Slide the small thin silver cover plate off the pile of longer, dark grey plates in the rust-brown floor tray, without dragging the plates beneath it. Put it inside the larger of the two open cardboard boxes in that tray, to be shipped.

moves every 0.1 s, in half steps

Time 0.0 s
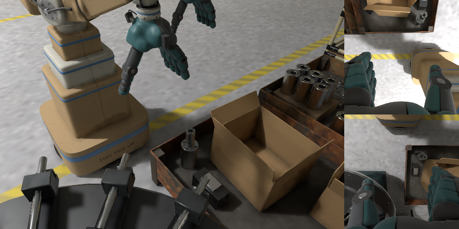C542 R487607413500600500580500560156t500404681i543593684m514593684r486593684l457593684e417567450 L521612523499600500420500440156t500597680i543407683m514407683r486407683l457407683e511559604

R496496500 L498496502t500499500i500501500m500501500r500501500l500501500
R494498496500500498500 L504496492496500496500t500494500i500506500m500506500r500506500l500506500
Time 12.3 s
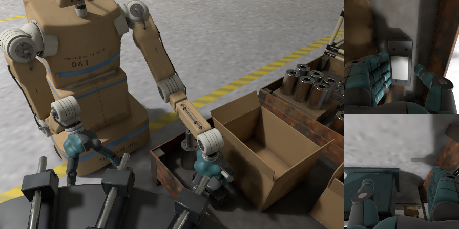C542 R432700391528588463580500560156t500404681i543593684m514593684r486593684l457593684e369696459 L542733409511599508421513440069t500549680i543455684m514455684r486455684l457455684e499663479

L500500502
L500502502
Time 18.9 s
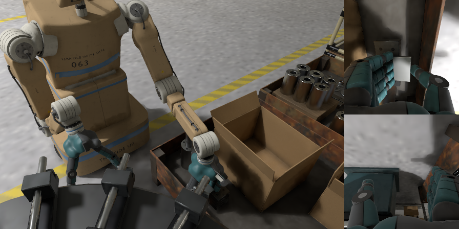C542 R432700391528588463580500560156t500404681i543593684m514593684r486593684l457593684e369696459 L534733404505600504420506440045t500537680i543466684m514466684r486466684l457466684e497663477

L496494500494500506500
L496494500496500506500
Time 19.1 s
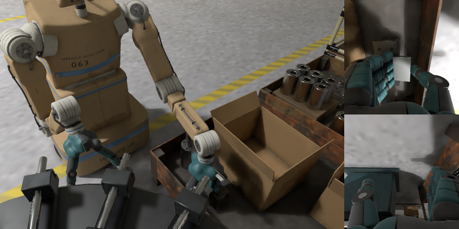C542 R432700391528588463580500560156t500404681i543593684m514593684r486593684l457593684e369696459 L534733403503600502420503440045t500537680i543466684m514466684r486466684l457466684e498664478

L496492498496500506500
L494492496
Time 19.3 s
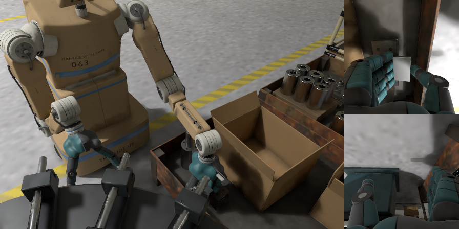C542 R432700391528588463580500560156t500404681i543593684m514593684r486593684l457593684e369696459 L533733403500600501420501440045t500537680i543466684m514466684r486466684l457466684e499663478

L494490498
L492488496
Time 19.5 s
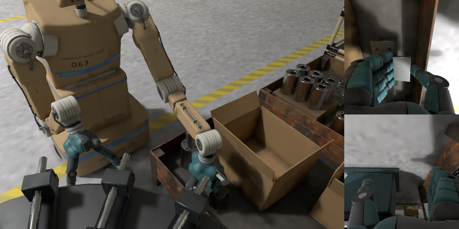C542 R432700391528588463580500560156t500404681i543593684m514593684r486593684l457593684e369696459 L533732402500600500420500440045t500537680i543466684m514466684r486466684l457466684e499663478

L494488498
L496486498
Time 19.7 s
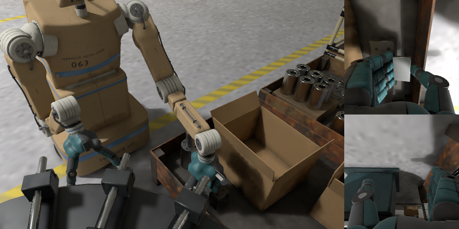C542 R432700391528588463580500560156t500404681i543593684m514593684r486593684l457593684e369696459 L532731402500600500420500440045t500537680i543466684m514466684r486466684l457466684e498663478

L496486498
L496484498
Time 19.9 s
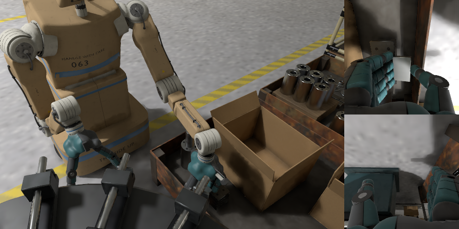C542 R432700391528588463580500560156t500404681i543593684m514593684r486593684l457593684e369696459 L532730402500600500420500440045t500537680i543466684m514466684r486466684l457466684e498663477

L498484500
L500484502
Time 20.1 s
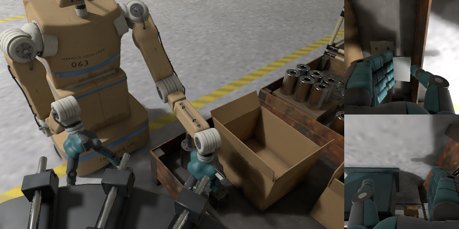C542 R432700391528588463580500560156t500404681i543593684m514593684r486593684l457593684e369696459 L532729401500600500420500440045t500537680i543466684m514466684r486466684l457466684e498663477

L498488502
L498492502
